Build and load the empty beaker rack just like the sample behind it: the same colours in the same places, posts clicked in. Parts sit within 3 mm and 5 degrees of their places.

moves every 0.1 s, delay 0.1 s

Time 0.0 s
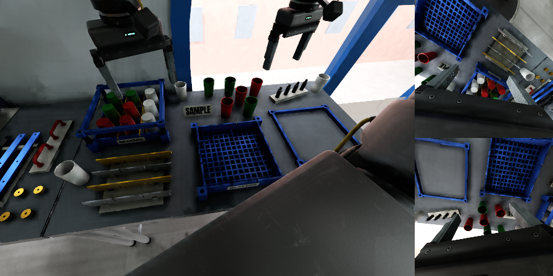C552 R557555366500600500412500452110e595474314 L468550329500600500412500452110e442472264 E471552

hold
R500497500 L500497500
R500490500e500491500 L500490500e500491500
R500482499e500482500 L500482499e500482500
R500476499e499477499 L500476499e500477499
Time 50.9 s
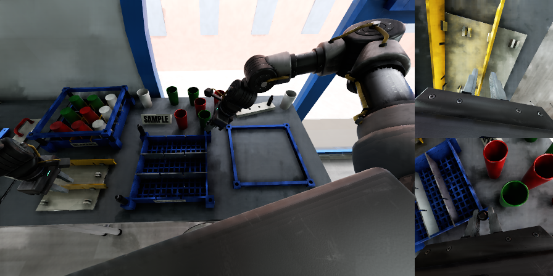C554 R502624356451586511522501598019e594542347 L377638299500600500502500400027e350539254 E483554

R499524502 L499507502
R499524502
R502520502 L500502503
R504514502
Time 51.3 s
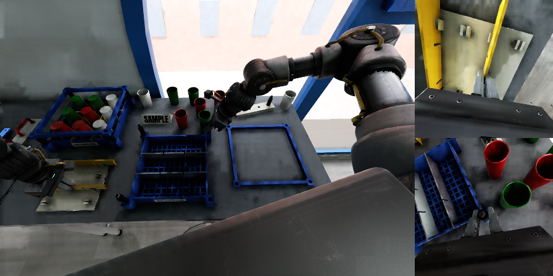C554 R501626357449585511522500598019e594544348 L377642299500600500502500400004e350542255 E483554

R504510502 L500502502
R504507502
R504504502 L500502502
R504503502
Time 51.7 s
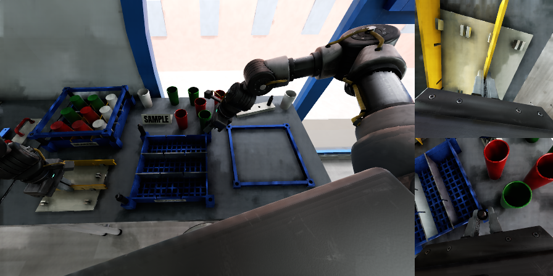C554 R501626357449585511522501597019e594544347 L377642299500600500502500400004e350542254 E483554

L500502502
hold
hold
R502498501
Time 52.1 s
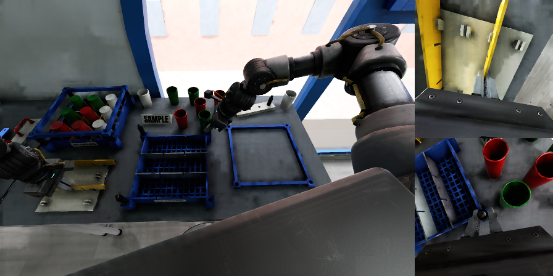C554 R501626357450586511522500597019e594543347 L377642299500600500502500400004e350542254 E483554

R503492501
R500489501 L500502501
R499490500
R498494500
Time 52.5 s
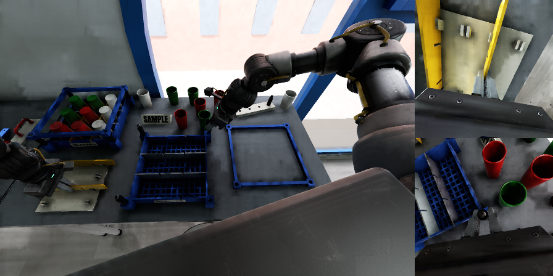C554 R502623357451587511522500597019e594541347 L377642299500600500502500400004e350542254 E483554

hold
hold
R500500500
R500500500
hold
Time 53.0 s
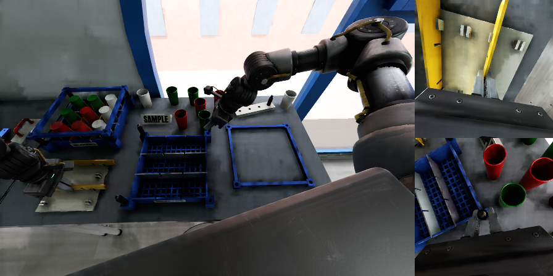C554 R502621357451587511522500597019e594540347 L377642299500600500502500400004e350542254 E483554

hold
R500507500
R500513500
R500514500
R500513500
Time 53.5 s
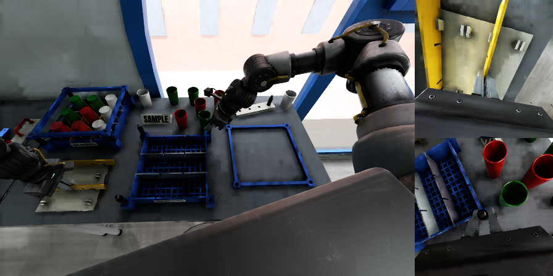C554 R502624357451587511522500597019e594542347 L377642299500600500502500400004e350542254 E483554

R499512500e497504501
R498516501e495507502
hold
hold
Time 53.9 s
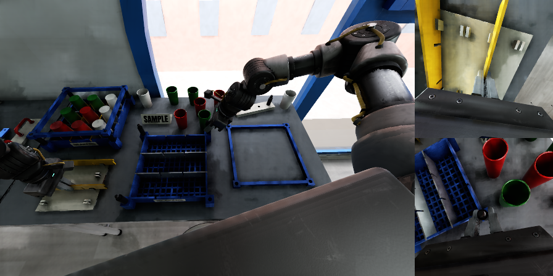C554 R501626358451586512522499597019e593543348 L377642299500600501502501400004e350542255 E483554

R502512500
R503508499
R503505499
R503502499
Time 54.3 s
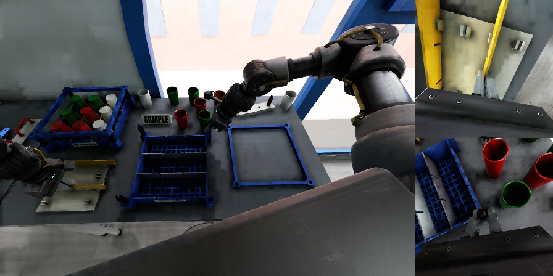C554 R501626357450586512522499597019e593544347 L377642299500600500502500400004e350542254 E483554

R503501499 L500502502
hold
R502501500
hold
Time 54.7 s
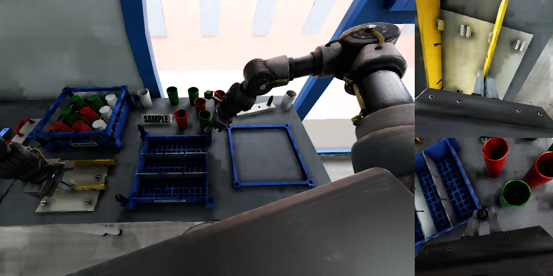C554 R502626357451586511522500597019e593543347 L377642299500600500502500400004e350542254 E483554

hold
hold
R500496501 L500502501
R500491501
R499489500
